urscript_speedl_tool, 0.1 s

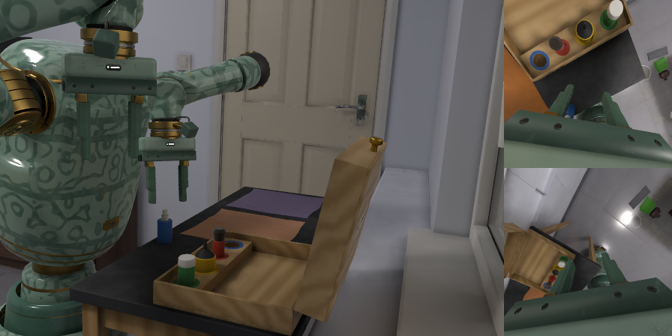R -183 108 622, -1 100 0, -89 -1 -45, 50. L -160 255 942, 7 98 -16, -88 -2 -48, 53. Base. Camera 394, 1 19 98, 100 -5 0

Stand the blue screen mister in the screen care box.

speedl(in_tool([0.000, 0.000, 0.000, 0.00, 0.00, 0.00]), a=5) # right
rq_move(138) # right
speedl(in_tool([-0.003, 0.002, -0.002, 0.00, 0.00, 0.00]), a=5) # left
rq_move(131) # left
set_base([-0.089, 0.107, 0.01])
